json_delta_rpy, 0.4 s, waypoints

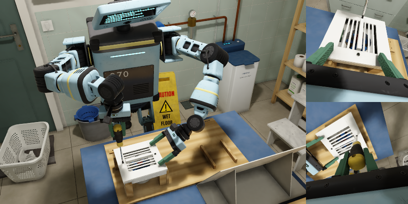R 531 -118 287, 0 1 -100, -15 -99 -1, 32. L 526 32 131, 6 -85 -53, -100 -7 0, 109. Base. Camera 1322 -148 988, -79 17 -59, 24 97 -3

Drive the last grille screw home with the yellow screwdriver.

{"right": {"position": {"x": 1.5, "y": -0.3, "z": -5.0}, "rotation": {"roll": -0.3, "pitch": 0.1, "yaw": -2.4}, "grip": 0.00}, "left": {"position": {"x": -0.2, "y": 0.6, "z": -6.5}, "rotation": {"roll": 0.8, "pitch": 0.3, "yaw": 0.0}}, "base": {"forward": -0.2, "left": 0.2, "turn_left": 0.0}}
